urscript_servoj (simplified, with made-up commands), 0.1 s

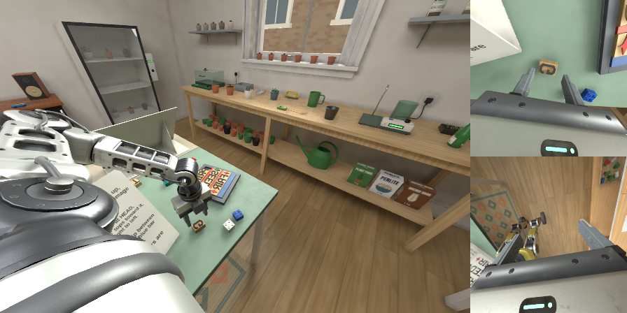R joints -3 115 31 113 -56 103 -146, 312 -345 1241, 0 0 -100, 0 -100 0, 110. L joints 52 90 -86 128 -113 64 124, 264 361 884, 0 1 -100, 99 -16 0, 54. Torso joints 485. Base. Head 40 36. Camera 107 56 1374, 62 52 -59, 64 -77 0
right: servoj([-0.0483, 2.0030, 0.5420, 1.9659, -0.9699, 1.8063, -2.5406])
right: rq_move(0)
left: servoj([0.9000, 1.5753, -1.4987, 2.2365, -1.9752, 1.1148, 2.1701])
left: rq_move(130)
set_torso([0.485])
set_base([0.000, 0.000, 0.0000])
set_head([0.6980, 0.6290])

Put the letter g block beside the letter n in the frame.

right: servoj([-0.0480, 2.0022, 0.5419, 1.9659, -0.9701, 1.8063, -2.5408])
left: servoj([0.8808, 1.5529, -1.5122, 2.2149, -1.9922, 1.0913, 2.1939])
set_base([0.000, 0.000, 0.0001])
